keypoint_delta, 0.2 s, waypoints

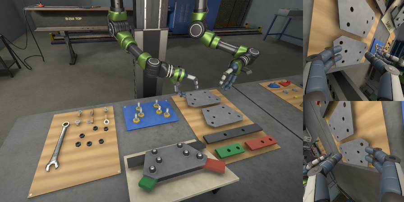R 217 427 617, 67 75 -2, -75 67 2, 55, tips 0 -37 146, 12 36 147, -12 36 147. L 421 426 680, -51 76 -41, -65 -65 -39, 55, tips 0 37 146, 12 -36 146, -12 -36 146. Base. Camera 537, 2 63 77, 100 -4 0

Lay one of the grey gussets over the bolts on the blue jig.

R501500501504496499498503499t500500500i500500500m500500500 L502500501502503501496498498i500500500m500500500 B482514501
